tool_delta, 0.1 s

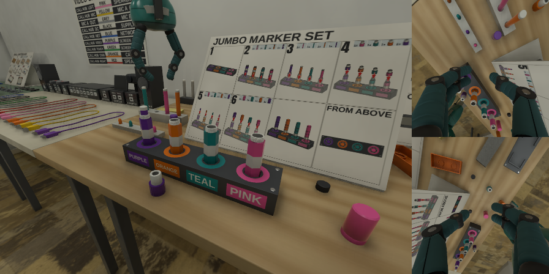R 313 -37 168, 1 100 0, 2 0 -100, 39, tips 0 -29 145, 12 28 146, -12 28 146. L -108 28 421, -2 100 4, 88 0 48, 32, tips 0 25 146, 12 -24 147, -12 -25 147. Base. Head 40 25. Camera 204, 0 42 91, 100 0 0

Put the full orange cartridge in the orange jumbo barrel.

R500500499500500500501t500500500i500500500m500500500 L540527504500499459499t500500500i500500500m500500500 B500500500 E499500
